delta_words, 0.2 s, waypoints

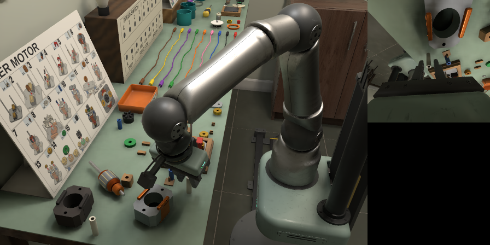R 9 550 556, 19 93 31, -85 0 53, 25. Camera 597, 0 58 81, 100 0 0

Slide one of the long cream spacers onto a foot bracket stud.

R right 0 close 17
